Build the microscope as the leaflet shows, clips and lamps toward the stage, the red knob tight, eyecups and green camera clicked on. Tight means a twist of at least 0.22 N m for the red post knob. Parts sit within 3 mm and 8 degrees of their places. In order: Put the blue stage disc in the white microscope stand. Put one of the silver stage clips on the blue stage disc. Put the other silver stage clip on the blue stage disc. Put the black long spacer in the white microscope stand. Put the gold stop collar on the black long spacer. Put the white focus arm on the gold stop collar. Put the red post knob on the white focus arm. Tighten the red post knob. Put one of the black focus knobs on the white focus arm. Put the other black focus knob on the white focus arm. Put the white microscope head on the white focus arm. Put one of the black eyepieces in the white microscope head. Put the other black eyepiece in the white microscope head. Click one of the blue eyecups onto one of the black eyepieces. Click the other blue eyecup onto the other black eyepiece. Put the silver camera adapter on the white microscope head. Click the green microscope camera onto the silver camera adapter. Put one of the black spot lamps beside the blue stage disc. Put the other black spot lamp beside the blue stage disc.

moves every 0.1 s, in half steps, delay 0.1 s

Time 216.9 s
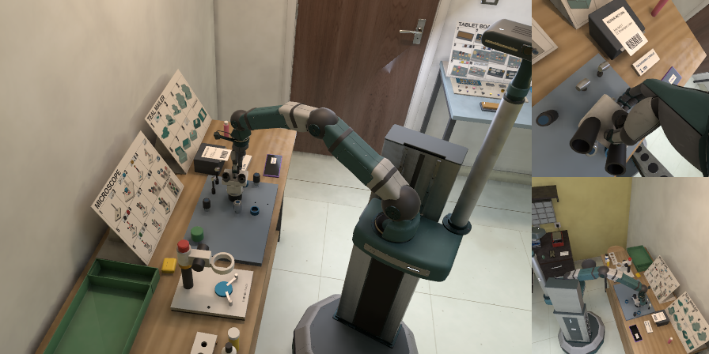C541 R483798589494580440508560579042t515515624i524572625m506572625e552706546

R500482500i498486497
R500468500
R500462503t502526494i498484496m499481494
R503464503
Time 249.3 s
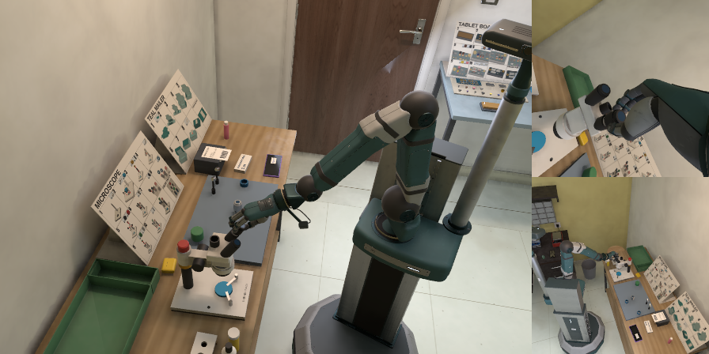C541 R490755480449585513419458460022t515527624i524564625m506565625e603660498

R496506501
R500500500500500500500
hold
hold
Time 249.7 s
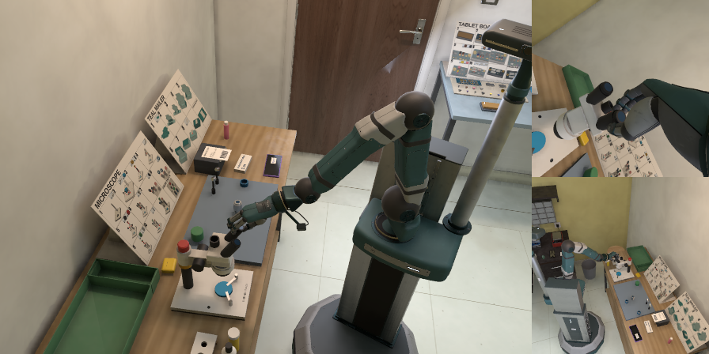C541 R489756480449585513419457460022t515527624i524564625m506564625e600660498

Rt502514497i499493498m500494498
R500500500t501505499i500497499m500498499
R500498500t500499500i500501500m500501500
R503494500t500497500i500503500m500503500
R513480499t500495500i500505500m500505500
R521466496500498500500t500491500i500511500m500511500
R520466497t500493500i500509500m500509500
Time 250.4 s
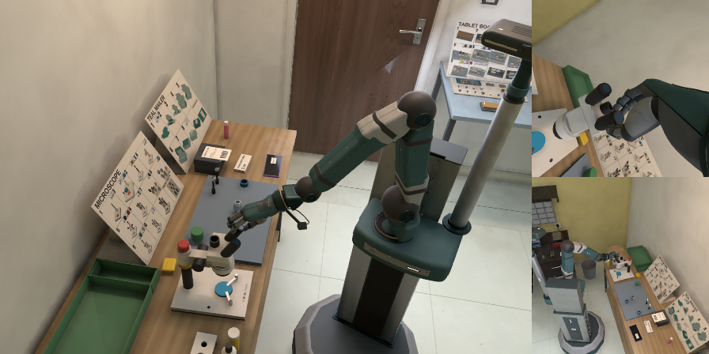C541 R491753480449585513419457460031t515522624i524569625m506569625e606660498

R513478499t500496500i500505500m500505500
R504490499t501500500
hold
hold
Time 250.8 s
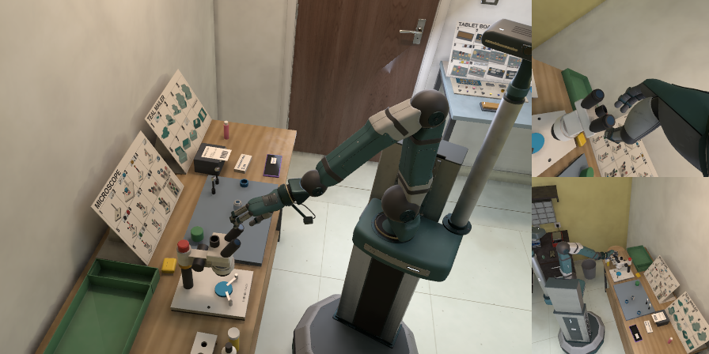C541 R493749480448585513419457460044t515517624i524576625m506576625e610659499

hold
R511472511500502494500t500497500i500503500m500503500
R521446527499506490500
R519440557499516482500t500497500
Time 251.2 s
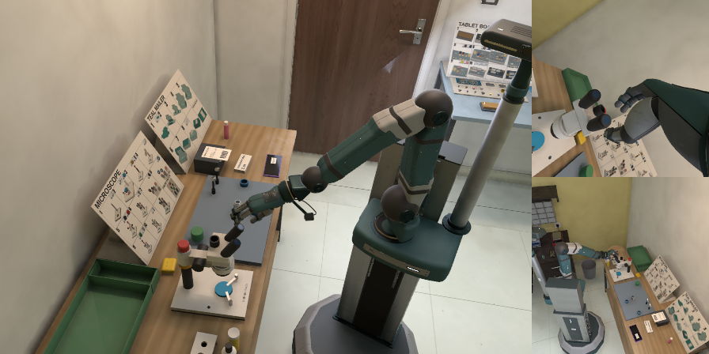C541 R495745482451586513418459461046t515517624i524577625m506578625e613659499

R506452586499524473500
R497478609500528469500
R495502624502530470500
R494522629503528477500
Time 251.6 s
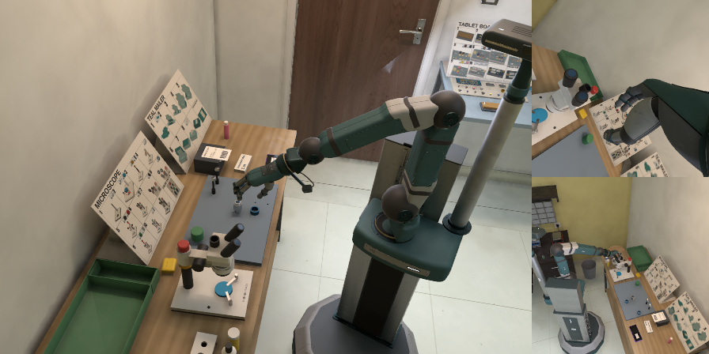C541 R497737501471594520406476477049t515515624i524579625m506579625e621660499

R494540629505526482500
R494552626504524485500
R495558624503522486500
R497562623503522489500
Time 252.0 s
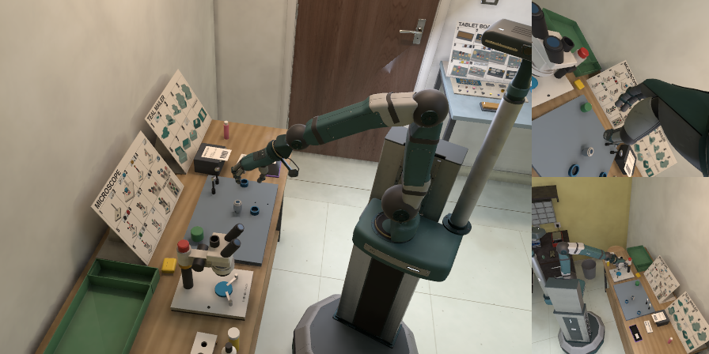C541 R496746526489596525401490494049t515515624i524579625m506579625e610659500

R497566620503520492500
R498570619502520493500
R495570619500522494500
R494570617499522496500
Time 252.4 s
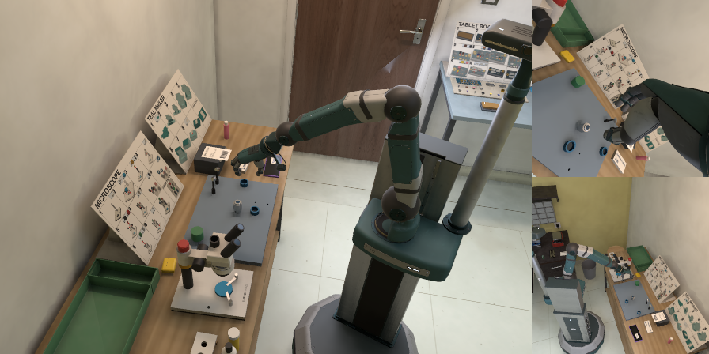C541 R495760551500597526401497510049t515515624i524579625m506579625e594661506

R494570617497522497500
R495572616497524500500
R494574614496524501500
R493576610496522501500
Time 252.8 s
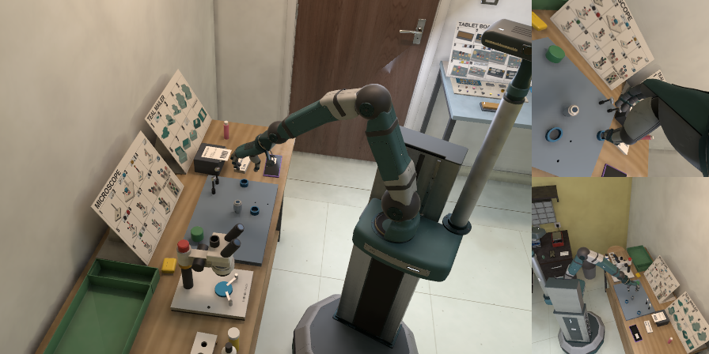C541 R493775575506597522404499527049t515515624i524579625m506579625e579668519

R491580606496520501500
R493586599497520503500
R493590588497518503500
R496590565497514503500
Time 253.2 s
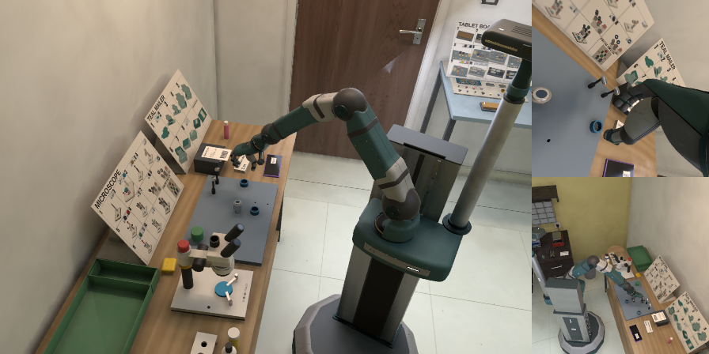C541 R491793596509598517409501542049t515515624i524579625m506579625e567681534

R499584545499510501500
R500572525
R501560510
R501540501501500501500
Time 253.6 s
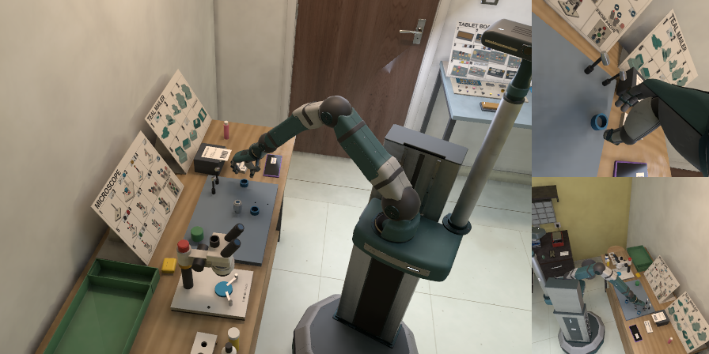C541 R491810604509598515412501547049t515515624i524579625m506579625e560694544

R500524500
hold
hold
hold
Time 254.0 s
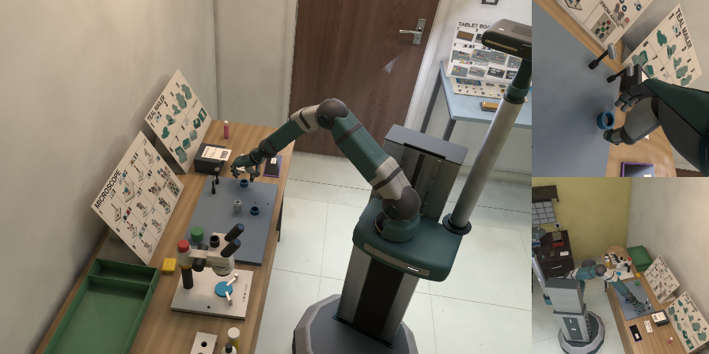C541 R491814605509598515412500547049t515515624i524579625m506579625e558697546

R501518499
R501534499
R500532500
R500522500
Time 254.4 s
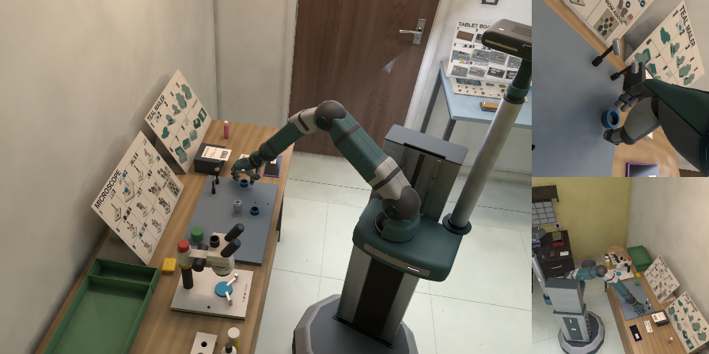C541 R491819604509598515412501547049t515515624i524579625m506579625e557700548

R500510500
hold
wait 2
Rt500506500i500495500m500495500
hold
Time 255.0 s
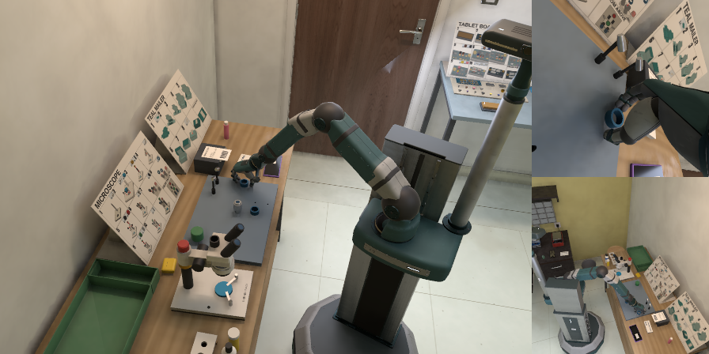C541 R491821604509598515412500547049t515515624i524579625m506579625e556701548

Rt500506500i500495500m500495500
Rt500505500i500495500m500495500
Rt500504500i500495500m500495500
Rt500504500i500495500m500495500
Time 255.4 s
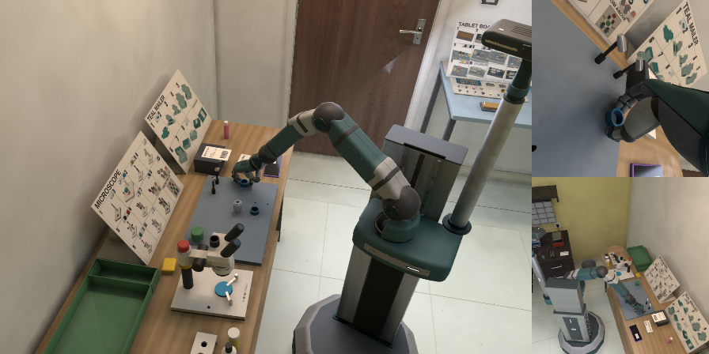C541 R491821604509598515412500547036t515521625i524572625m506573625e556701548

Rt500504500i500495500m500495500
Rt499500500i500495500m500495500
Rt500506499i499498500m500498499
Rt501516496i499495498m500494497
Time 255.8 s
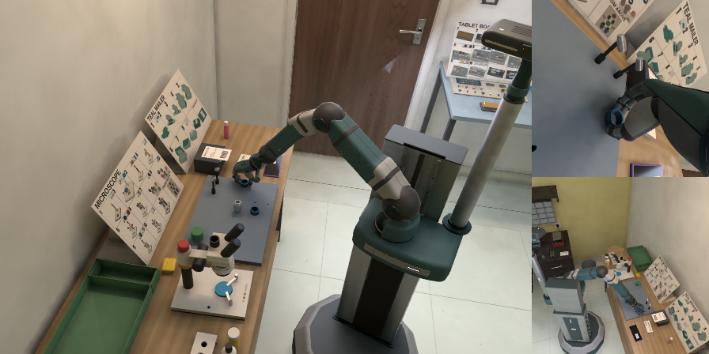C541 R491821604509598515412500547029t515523625i524567626m506568626e556701548

R500492500t503526492i498491497m499491496
R500478500t503526491i498488496m499489495
R500472500t502526491i498487496m500487495
R500476500t502525492
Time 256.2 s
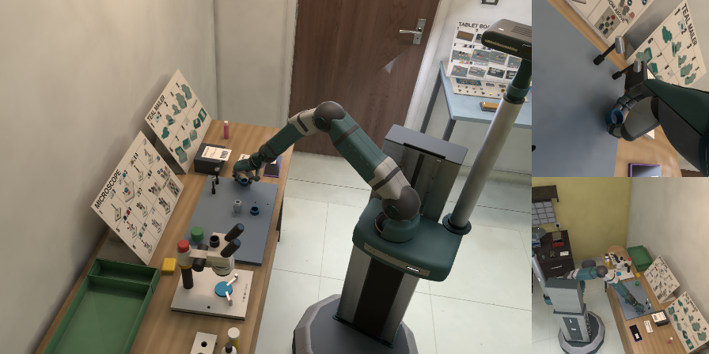C541 R491819604509598515412500547026t515526624i524568625m506568625e557700547

R500486500i498486496
hold
hold
hold
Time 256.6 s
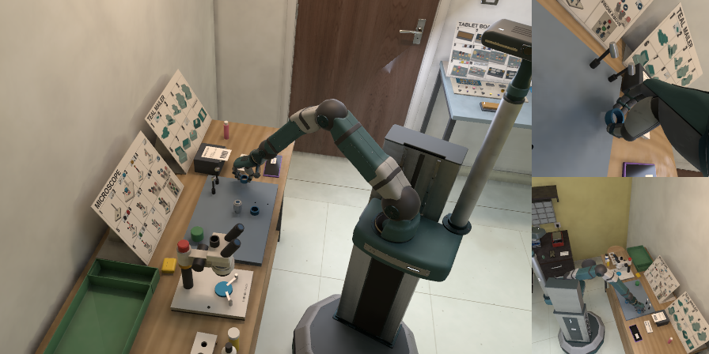C541 R491815604509598515412500547026t515526624i524567625m507567625e558698546

R500462489501498501500
R500424477504496504500
R502406453507492504500
R504404432508486506500
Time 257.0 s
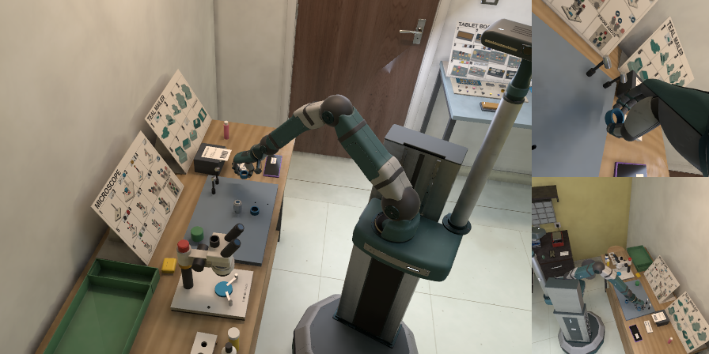C541 R491802599505598519410496544026t515526624i524567625m507567625e563688540

R503408417511484506500
R500414408511482509500
R499420401511480509500
R499426398511478506500
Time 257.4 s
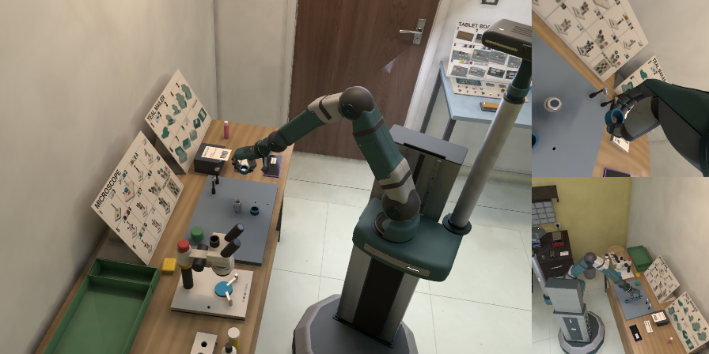C541 R491785583497596527406488533026t515526624i524567625m507567625e571676529

R496428395508476503500
R492428394506476503500
R489430394504476501500
R486430394503476500500
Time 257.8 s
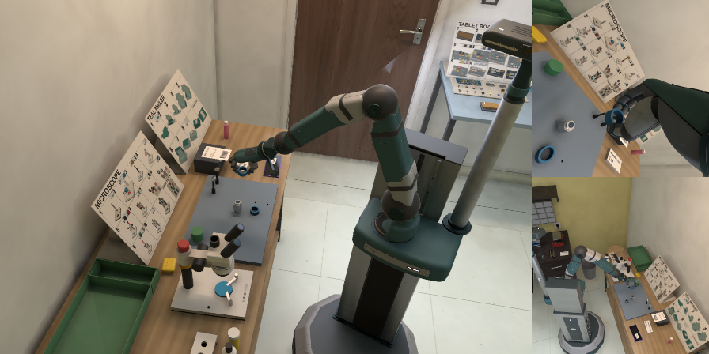C541 R490769561489594532403483515026t515526624i524567625m507567625e583666515

R483428394500476497500
R483430394500476494500
R483430391500474492500
R486434388500474492500
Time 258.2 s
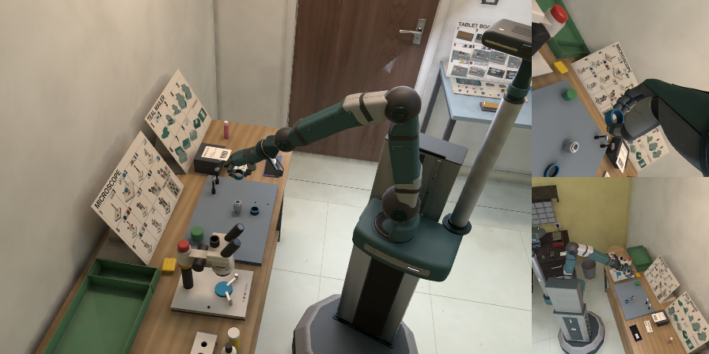C541 R487753539485594531401485497026t515526624i524567625m507567625e594661505

R493438387500474494500
R500442383501472499500
R510448379503470503500
R520456377503470506500
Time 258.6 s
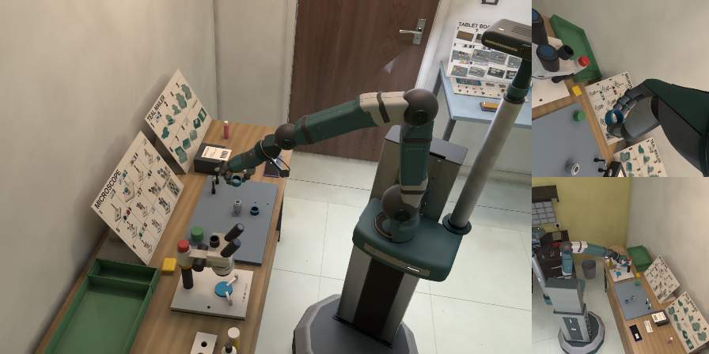C541 R487740516481594530404488476026t515526624i524567625m507567625e604660500

R527464376504468510500
R534472375504466516500
R537482375504466518500
R537492378503466520500
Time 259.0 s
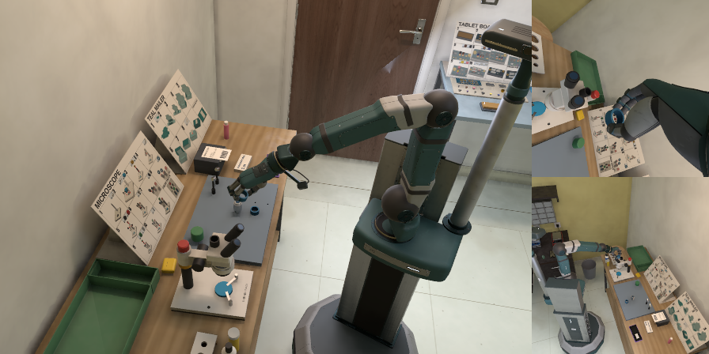C541 R493732490466590527414481454026t515526624i524567625m507567625e616659499

R530508387500468520500
R521522401498474518500
R504540427498480516500
R489554452498488510500
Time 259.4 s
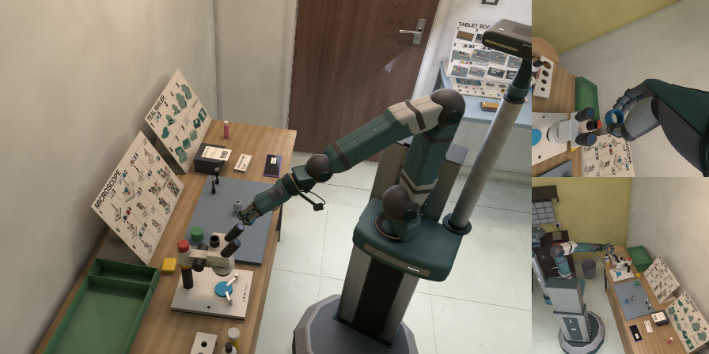C541 R498734469448583519429470437026t515526624i524567625m507567625e621660502

R478556474
R478548491499500501500
R484532498
R492518500
